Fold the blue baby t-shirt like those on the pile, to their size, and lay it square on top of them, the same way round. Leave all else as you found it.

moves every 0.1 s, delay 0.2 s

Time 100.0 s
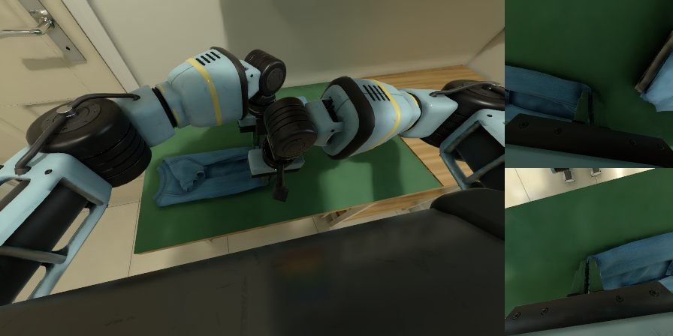C559 R512604302492599509402493480004e594552307 L506604330496599488598506520005e450547286

R490485499500500499500 L490485497
R490485498 L490485497500500499500
R489485498 L489484497
R488485498 L488485497
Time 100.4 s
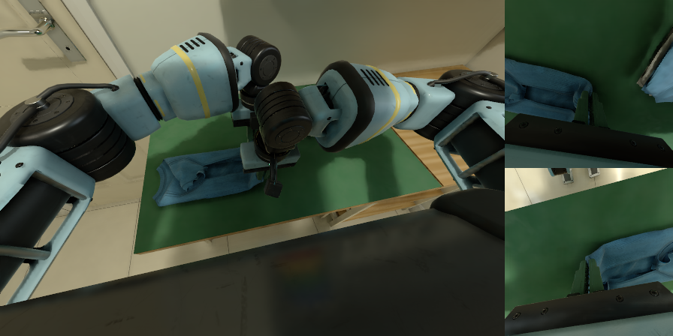C559 R508598302492599509402494480004e589549309 L502598329496599489598506520005e445544287

R487484498 L487486497
R485485497500500499500 L484486498
R483486497 L483487498500500499500e481491498
R483486497 L483488497
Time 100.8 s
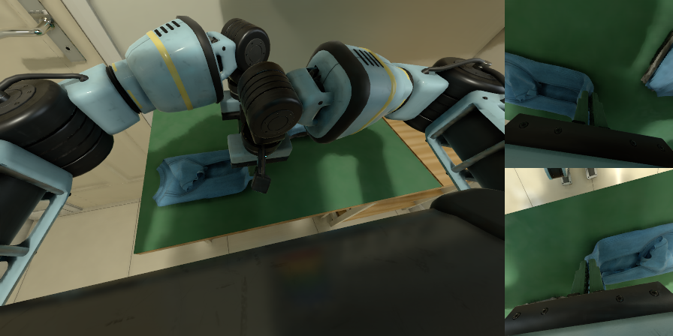C559 R503591301493599509402495480004e583546310 L496591328497599489598506520005e438541287

R481487497 L483488496
R479489496e476489502 L483488496
R479490495501500499500 L481489496
R479492495 L479490496499500499500
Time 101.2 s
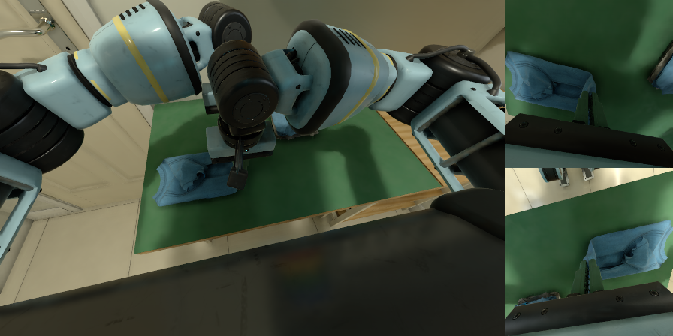C559 R494585299493599509402495480004e574542312 L489585326498599489598504520005e430538286

R478494495 L478492497
R477495495 L477495497
R476496495 L477497496500500500500e479496493
R477498495500500499500 L477498496
